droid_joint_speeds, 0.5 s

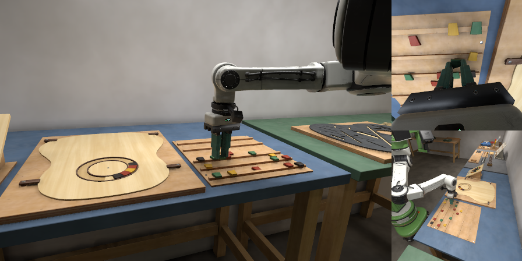R joints 63 81 -101 127 76 -87 61, 760 -57 37, 1 -1 -100, -6 100 -1, 22. Torso joints 425. Base. Camera 167 315 295, 87 -42 -27, -43 -90 4

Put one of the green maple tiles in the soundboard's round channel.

[-0.64, 0.06, 0.11, -0.26, 0.09, -0.07, 0.19, 0.87, -0.001, 0.000, 0.000, 0.000]
